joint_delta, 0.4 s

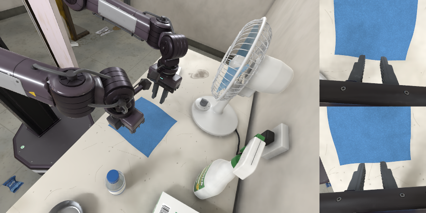R joints 51 -14 -13 29 -37 -75 -27, 625 30 886, 2 15 -99, 99 -14 0, 28. L joints 46 1 9 40 -34 -87 -71, 648 197 885, -2 -15 -99, -99 14 0, 28. Torso joints 832. Camera 783 -170 1333, -19 58 -79, 87 47 13

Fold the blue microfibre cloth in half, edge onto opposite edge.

R498500508516487483509500 L499496509517493483505500 T456
